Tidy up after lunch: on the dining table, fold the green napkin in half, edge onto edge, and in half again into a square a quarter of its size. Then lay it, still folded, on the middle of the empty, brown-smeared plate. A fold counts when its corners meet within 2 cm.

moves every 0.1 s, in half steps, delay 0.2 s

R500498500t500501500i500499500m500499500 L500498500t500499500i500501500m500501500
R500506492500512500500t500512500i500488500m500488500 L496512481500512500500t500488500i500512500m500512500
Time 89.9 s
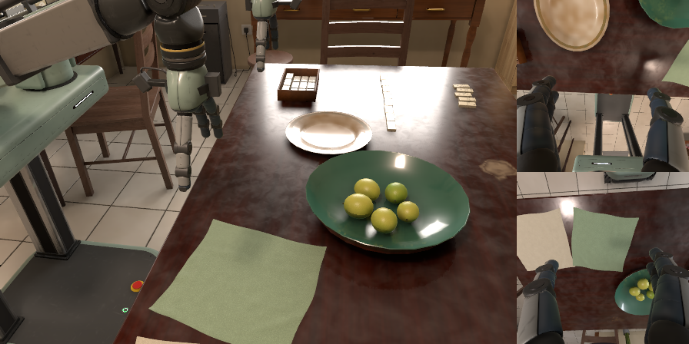C535 R473587389500600500518500598126t500425646i512574647m488574647e451533398 L502585495500600500482500402126t500575645i512426647m488426647e478532499

R500518480500532500500 L489532449500532500500i500512500
R500530467500548500500t500511499i500489499m500489499 L482550421500550500500t500489500i500511500m500511500
R501536462500558500500t500507499i500490499m500490499 L479558408500558500500t500493499i500511499m500511499
R501538462500560500500t500506500i500489500m500489500 L480562404500560500500t500494500i500511500m500511500
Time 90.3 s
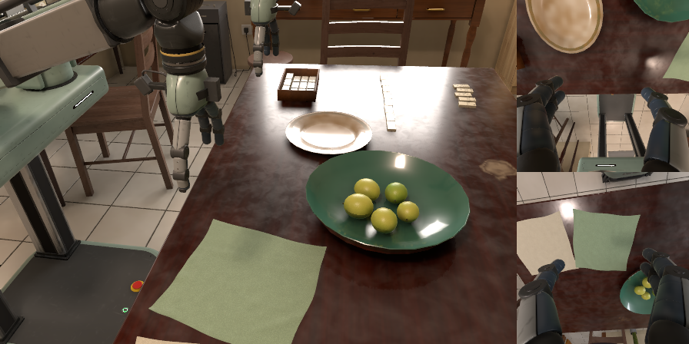C535 R473590386500600500536500593106t500438646i512560647m488560647e451536395 L500591487500600500464500407106t500562646i512439647m488439647e477536494

R501538462500562500500t500506500i500488500m500488500 L480562403500560500500t500494500i500511500m500511500
R501538462500562500500t500506500i500488500m500488500 L480562403500562500500t500494500i500512500m500512500
R501538462500562500500t500507500i500488500m500488500 L478562404498562500500t500493500i500512500m500512500
R501538462498560500500t500508500i500488500m500488500 L478562404498562500500t500492500i500512500m500512500
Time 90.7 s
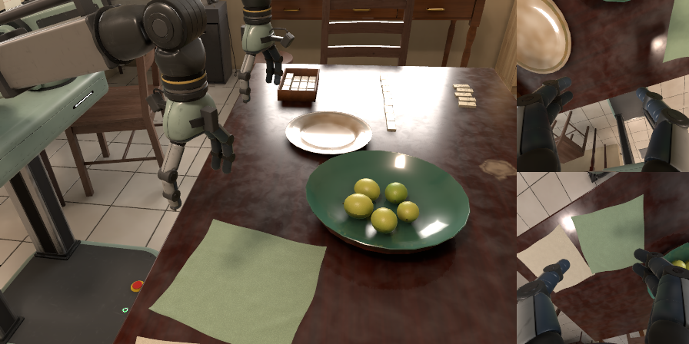C535 R474597379500600500567500574084t500445646i512547647m488547647e452541390 L497602470500600501433500425085t500555646i512453647m488453647e474545480

R501540462498560500500t500509500i500488500m500488500 L480562404498560500500t500491500i500512500m500512500
R500540459500562500500t500509500i500489500m500489500 L480564404500560500500t500491500i500511500m500511500
R501544462500562498500t500509500i500495500m500495500 L480564404500560500500t500491500i500505500m500505500
R501544462500562498500t500509500i500496500m500496500 L480566404500562500500t500491500i500504500m500504500
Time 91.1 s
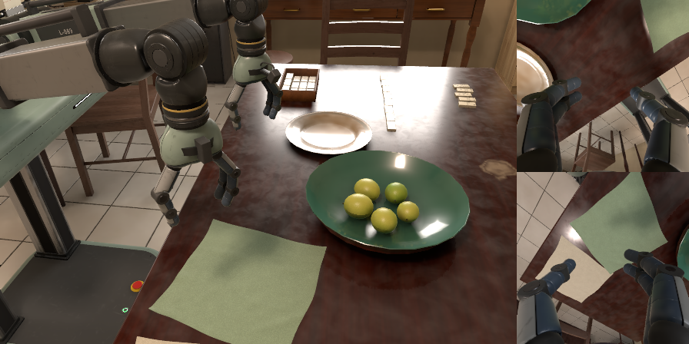C535 R474603373500600500586500550064t500454646i512535647m488535647e452547384 L494611456500600500414500450065t500547646i512465647m488465647e471554466

R501546462500560500500t500511500 L480566404498562500500t500489500
R499550461500560500500t500503499i500495499m500495499 L480566404498562500500t500497499i500504499m500504499
R501556462500560500500t500512498i500489498m500489498 L478568404498560500500t500489498i500511498m500511498
R501562462498560500500t500504500i500497500m500497500 L478572404500560500500t500496499i500503499m500503499
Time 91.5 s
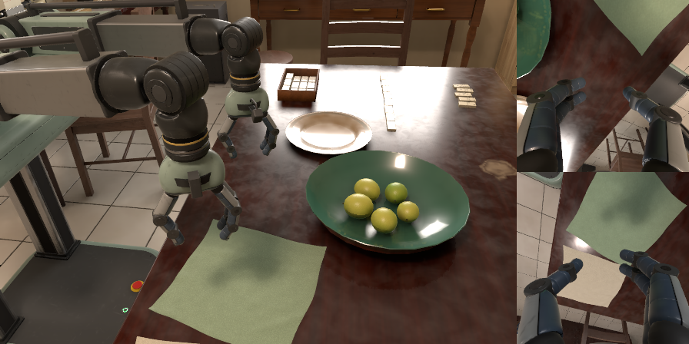C535 R474612366500600500599500512048t500464645i512530646m488530646e452554378 L490624438500600500401500488050t500536645i512469646m488469646e469564452

R501566462498560500500t500513498i500493499m500493499 L480576404500560500500t500486498i500509499m500509499
R501568464500558500500t500499501i500506501m500506501 L481578409500558500500t500501501i500495501m500495501
R500566465500554500500t500497501 L482580415498554500500t500502501
R499552473500542500500 L486578434498542500500
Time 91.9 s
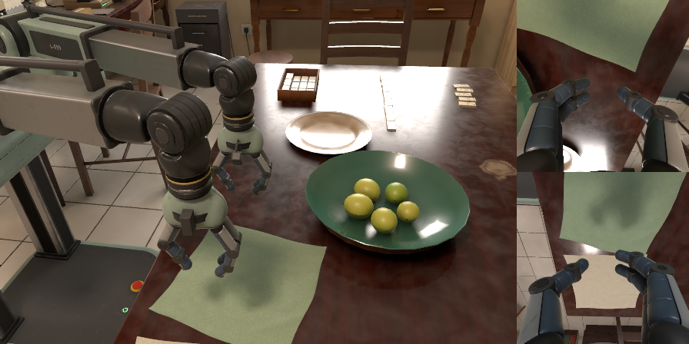C535 R474624359500600500597500478037t500472645i512526646m488526646e453563373 L486637422500600501403500523037t500528645i512474646m488474646e466574438

R499534484498528500500 L489576459498526500500
L496558481
L497534493500506500500
L498512498500502500500
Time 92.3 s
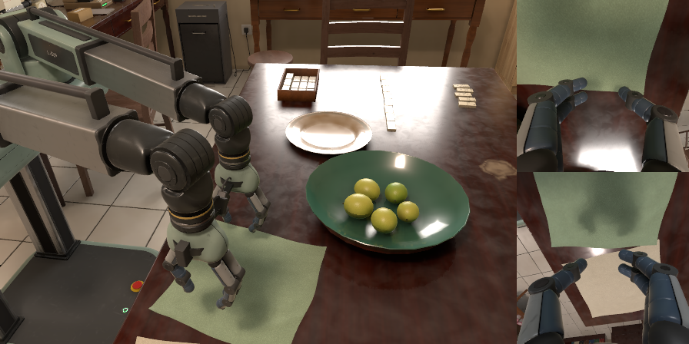C535 R474630356500600500593500462046t500468646i512531646m488531646e453569369 L485649414500600500407500537045t500532645i512470646m488470646e465585430

hold
L500498502
hold
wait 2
R500496502 L500496502
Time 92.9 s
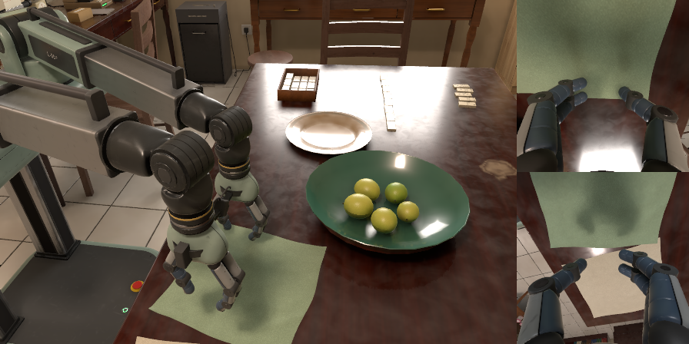C535 R474630356500600500593500462046t500468646i512531646m488531646e453569370 L485650414500600500407500538045t500532645i512470646m488469646e465587430

hold
L500496502
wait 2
L500498502
hold
L500502502
hold
L500504502
hold
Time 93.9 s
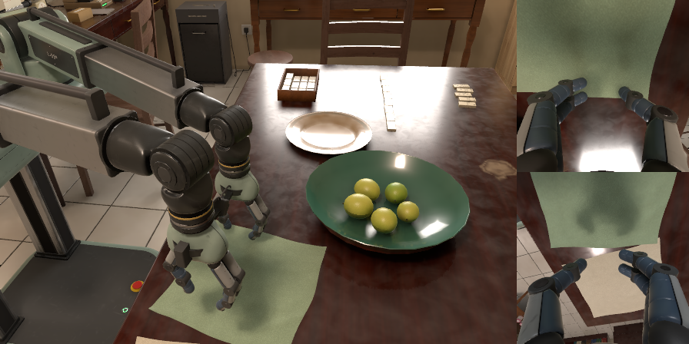C535 R474630356500600500593500462046t500468646i512531646m488531646e453569370 L485650415500600500407500538045t500532645i512470646m488469646e465587430

L500502500
L500502500
hold
hold
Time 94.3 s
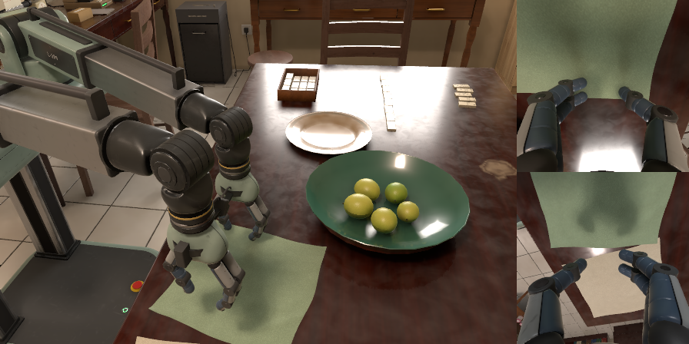C535 R474630356500600500593500462046t500468646i512531646m488531646e453569370 L485651415500600500407500538045t500532645i512470646m488469646e465588430

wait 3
L500500502
L500502502
hold
L500502500
L500502500
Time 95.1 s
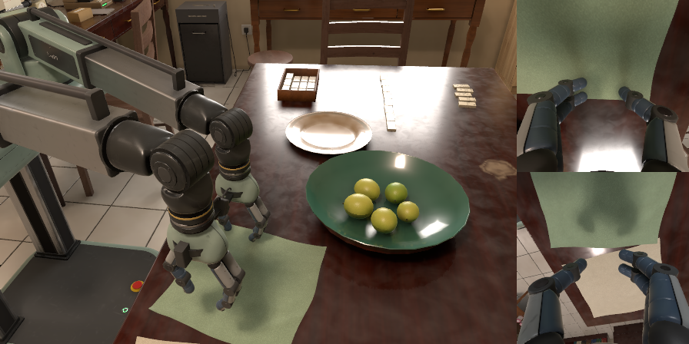C535 R474630356500600500593500462046t500468646i512531646m488531646e453569370 L485652415500600500407500538045t500532645i512470646m488469646e465588430

hold
R502498502
hold
Li500499501m500499501
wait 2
L495502517500498500500i500498500
L488502541500492502500m500498500
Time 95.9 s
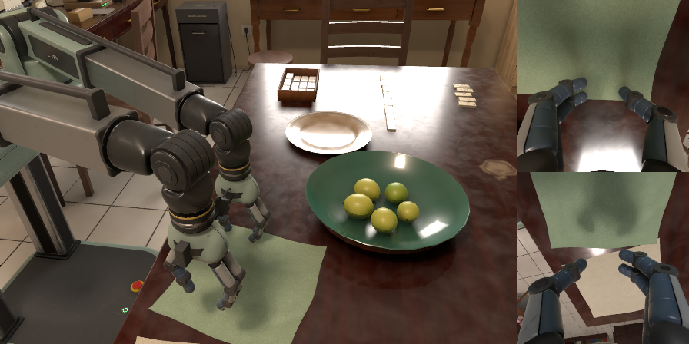C535 R474630357500600500593500462046t500468646i512531646m488531646e453569370 L485652415501600500407500538045t500532645i512470647m488470647e465588430

L482502564500488502500
L477502577500486502500
L476502581500484502500
L474502581500484502500
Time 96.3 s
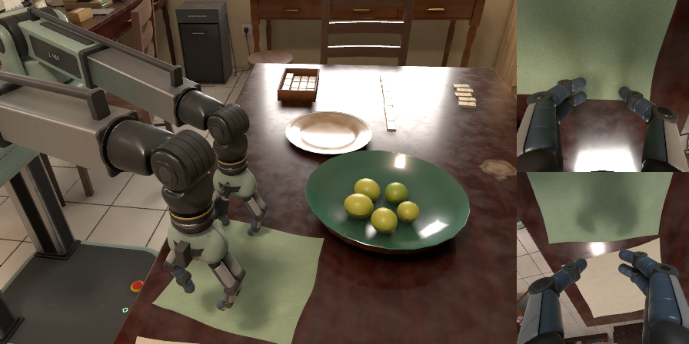C535 R474630357500600500593500462046t500468646i512531646m488531646e453569370 L482652422500600500406501533047t500532645i512468647m488468646e462588438

L474502581500484502500
L476502581502484502500i500501501m500501501
L481502566502488502500
hold
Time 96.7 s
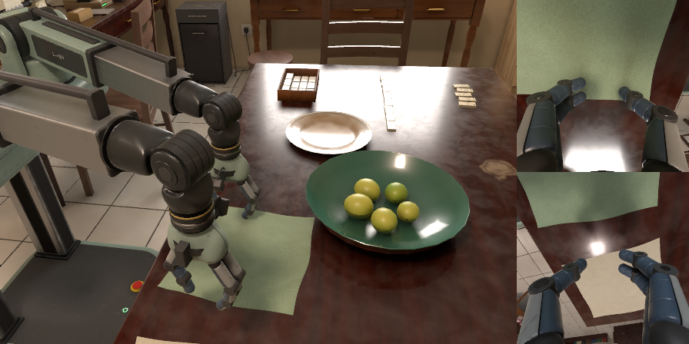C535 R474630357500600500593500462046t500468646i512531646m488531646e453569370 L478652436500600499403501524047t500532645i512468647m488468646e458588450

Li500501500
Lm500501500
hold
hold
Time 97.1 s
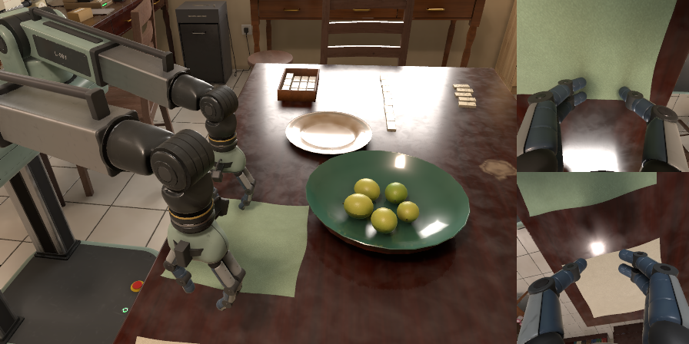C535 R474630357500600500593500462046t500468646i512531646m488531646e453569370 L477652440500600500402500522045t500532645i512469647m488469647e456588454

R502506531500494500500 L501470504
R506516564500490500500 L507438503
R509522591500486500500 L526424503
R510524598502484500500 L548432505
R511526600502482500500 L570450507500502500500
R512524596502484498500 L580464507
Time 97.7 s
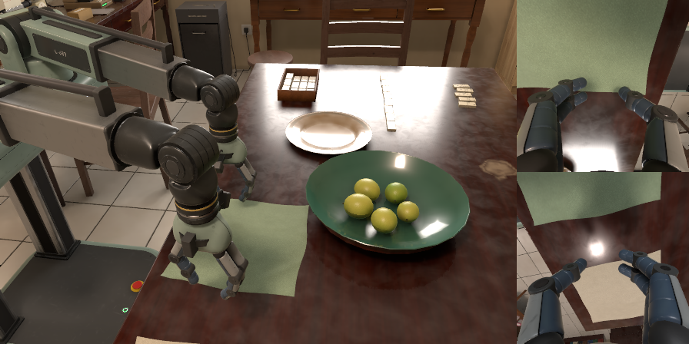C535 R476633369500600500595500469046t500468646i512531646m488531646e454572380 L481642441500600500402500521045t500532645i512469647m488469647e460580454

R509516569500488498500 L562478506502502500500
R503508537
L512494502
L502498500
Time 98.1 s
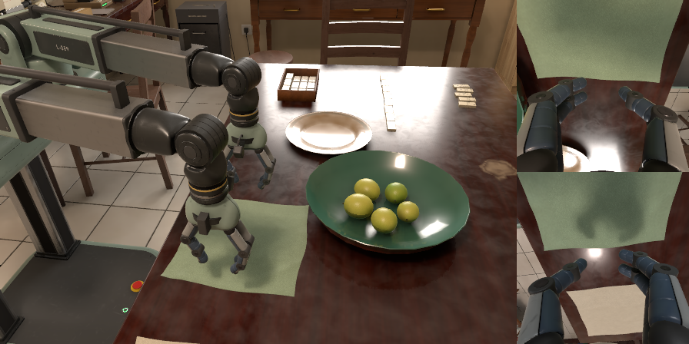C535 R478636381500600500597500476046t500468646i512531646m488531646e454575391 L492637442499600500403499522045t500532645i512469647m488469647e470576454

hold
hold
R500498500
hold
R500498498 L498498498
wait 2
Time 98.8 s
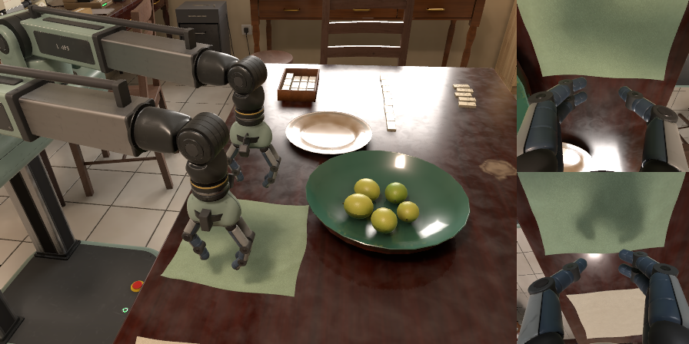C535 R478637382500600500597500477046t500468646i512531646m488531646e454575391 L492637442499600501403499523045t500532645i512469647m488469647e471576454

hold
hold
R504530509 L499530485498500498500
R509562516500498502500 L497558471
R511582518 L497578471
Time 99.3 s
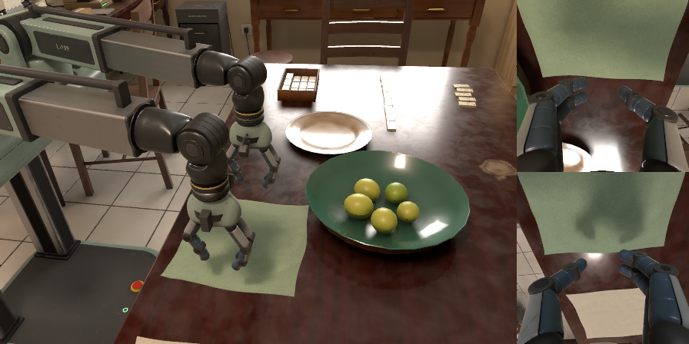C535 R478638382501600500597500476046t500468646i512531646m488531646e454576391 L492638441500600500403500523045t500532645i512469647m488469647e470577453

R508576512 L499572482
R503550507 L500550492
hold
hold
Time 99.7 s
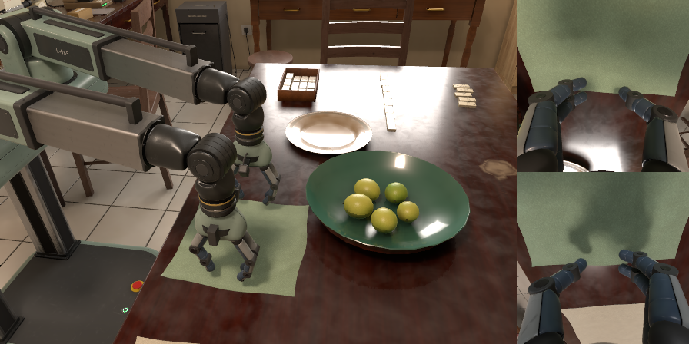C535 R479649384499600500597501477046t500468646i512531646m488531646e456586393 L492649437500600500403500522045t500532645i512469647m488469647e470587450

hold
hold
hold
R500500500 L500500502
R500504500 L500502502
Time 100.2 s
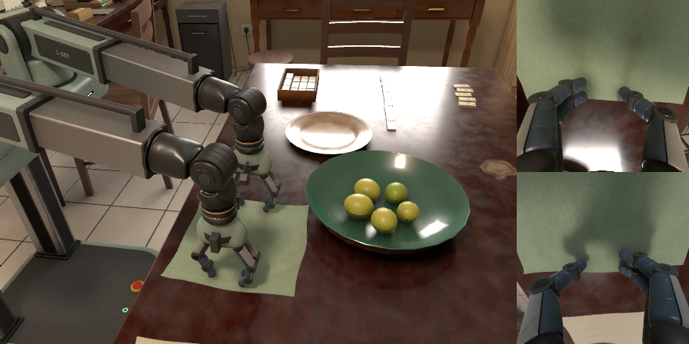C535 R479651384500600500597500477046t500468646i512531646m488531646e456587393 L491651437500600500403500523045t500532645i512469647m488469647e470588450

R500506500 L500506500
R500506500 L500506500
R500506502 L500508500
Lm500499500
Li500499500
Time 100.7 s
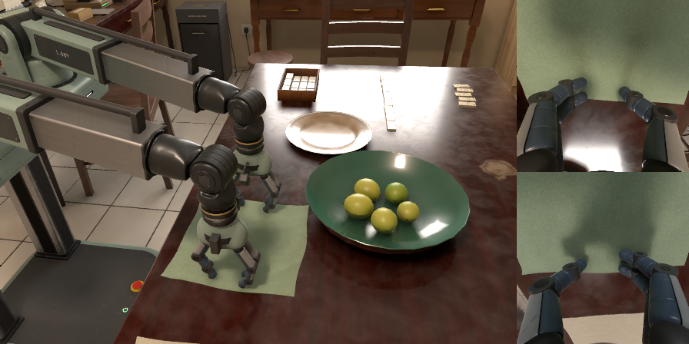C535 R479652384500600500597500477046t500468646i512531646m488531646e456588393 L492652437501600500403501523045t500532645i512470647m488470647e470588450

hold
R500506500
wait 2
Rt500505500i500496500m500496500 Lt500496500i500504500m500504500
L500506500
Rt500505500i500495500 Lt500495500i500505500
Rt500505500i500496500m500496500 L500504502t500496500i500505500m500504500
R500504500t500505500i500496500m500496500 Lt500496500m500504500
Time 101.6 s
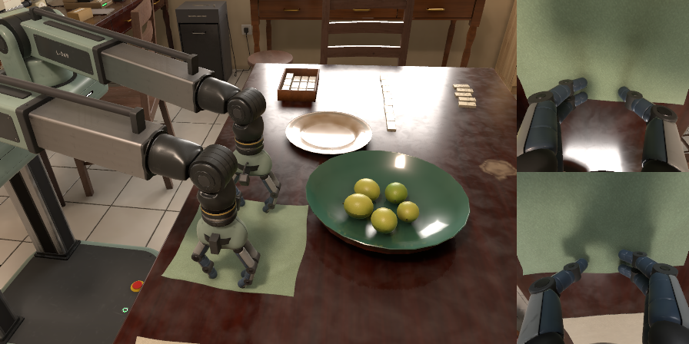C535 R479652384500600500597500477040t500471646i512528646m488528646e456588393 L492652437501600500403501523040t500529645i512472646m488472646e470588450

Rt500505500i500496500m500496500 Lt500496500i500504500m500504500
Rt500505500i500496500m500496500 L500506500t500496500i500504500m500504500
Rt500505500i500496500m500496500 Lt500496500i500504500m500504500
Rt500505500i500496500m500496500 L500504500t500496500i500504500m500504500
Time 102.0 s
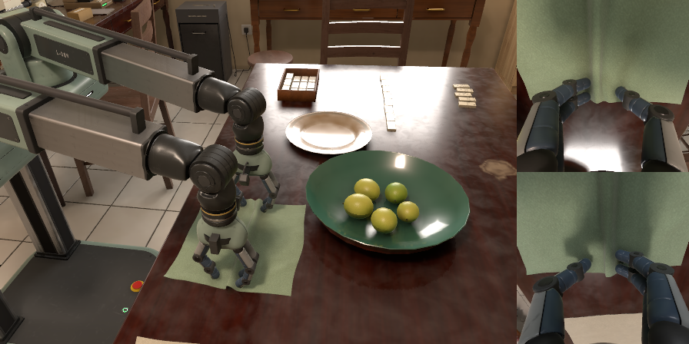C535 R479652384500600500597500477032t500476645i512524646m488525646e456588393 L491652437500600500403500523033t500525645i512476646m488475646e470588450

Rt500505500i500501500m500501500 Lt500501501i500504501m500499501
R502506500t500505500 Li500504501
Rt500504500 L500506500i500504500
Rt500504501m500502501 Lt500502500i500505500
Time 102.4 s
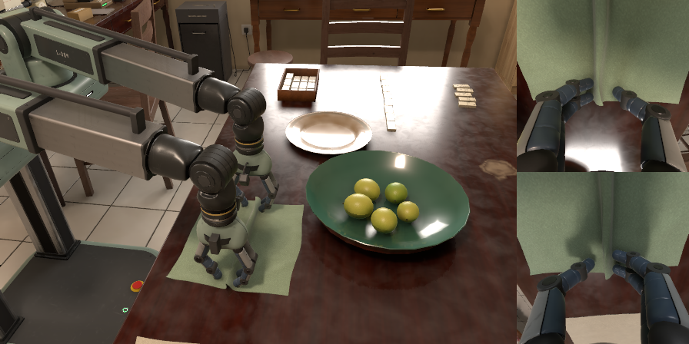C535 R479652384500600500597501477024t500481645i512522646m488522646e456588393 L491652437500600500403500523026t500523645i512480646m488478646e470588450

R500504500t500504501 Li500505500
Rt500504501 Li500505500
Rt500505500 L500504500i500505500
R502506500t500506500 Li500505500
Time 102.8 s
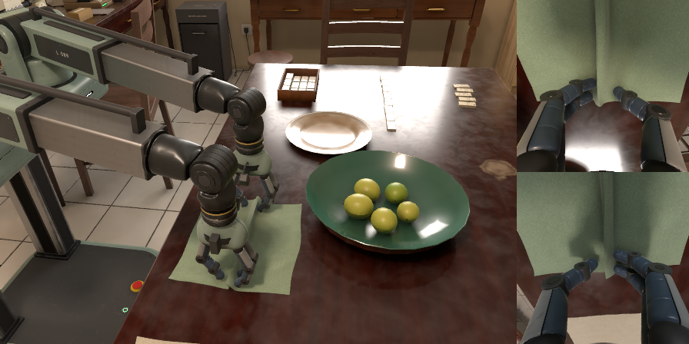C535 R479652384499600500597501477021t500486646i512523646m488523646e456588393 L492652437501600500403501522026t500524645i512484647m488478646e470588450

Rt500506500 L500506502i500505500
Rt500505500 Li500505500
R502504500t500505500 Li500505500
Rt500505500 Li500505500
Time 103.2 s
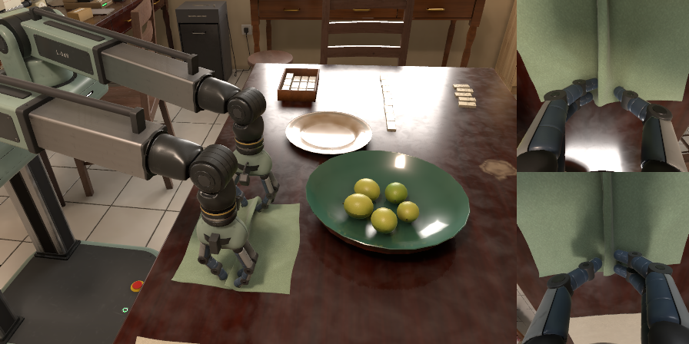C535 R479652384500600500597500477014t500492645i512523646m488523646e456588393 L492652437501600500403501522024t500524645i512488647m488478646e470588450

Rt500504500 Li500505500
Rt500508496i500493499m500493498 L498504500i500505500
Rt500516490i500485496m500484495 Li500505500
R500504500t500522484i500478492m500478492 Lt500491497i500507497m500507498
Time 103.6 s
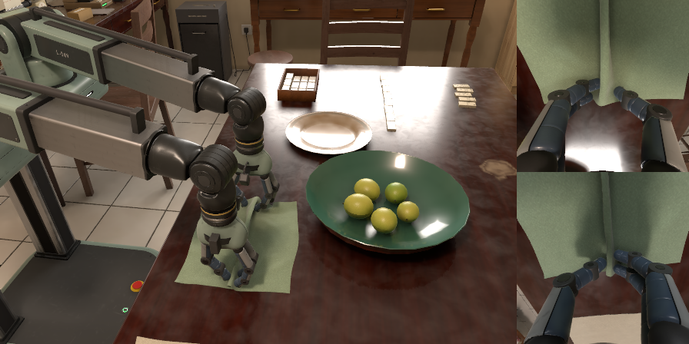C535 R479652384500600500597500477006t500499645i512523646m488522646e456588393 L492652437501600500403501522022t500524645i512493647m488478646e470588450

Rt500518488i500483494m500482494 L498506502t500480493i500513493m500515495
R498502500 Lt500473488i500518489m500521492
Li500516492m500517494
R500504500i500485494 Lt500483492m500511496
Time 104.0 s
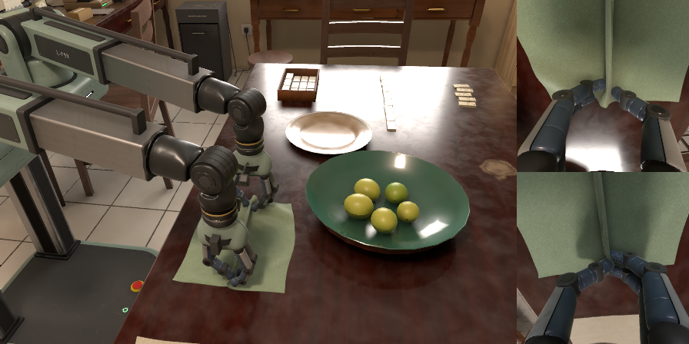C535 R479652384500600500597500477000t500505641i512515644m488515644e456588393 L491652437500600500403500523002t500513642i512500643m488487643e470589450

R500504500m500484494 L500502500i500516493m500506499
L502504500i500517492
Lt500483492m500505499
L500506502i500518491m500506498
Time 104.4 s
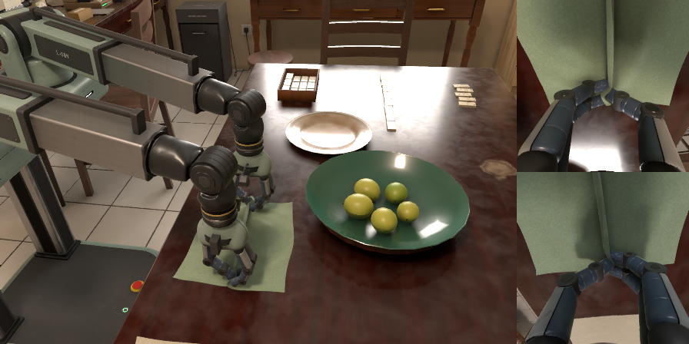C535 R479652384500600500597500477000t500505641i512516644m488515644e456588393 L491652437500600500403500523000t500510641i512501644m488498641e470589450

L500506502
Lt500482491
L500506500500500500500i500519491m500507497
hold
Lt500481490i500519490
Li500519490
hold
R502498502500498500500 L501502504
R520468512503490494500 L503472515503490494500
R542434526505480487500 L505436529507480487500
R558402536506472481500 L507404540508472481500m500508496
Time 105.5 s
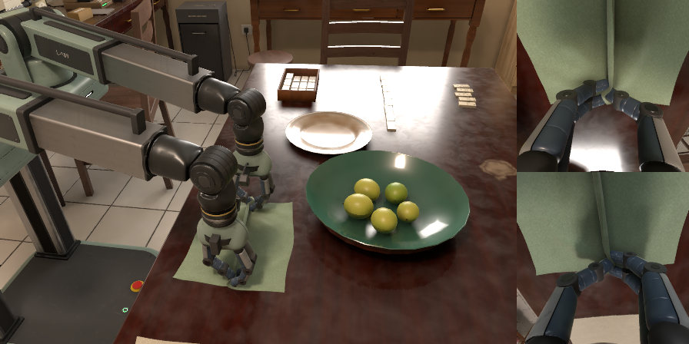C535 R480652384501600500598499479000t500505641i512515644m488515644e456588393 L492652437501600500402501522000t500510642i512501645m488498642e470588450

R564392541506468479500 L506394544508468479500
R567394541506466479500 L506394544506466477500
R573398544504462476500 L502398541504464476500
R577402545503460474500 L499404538503460474500
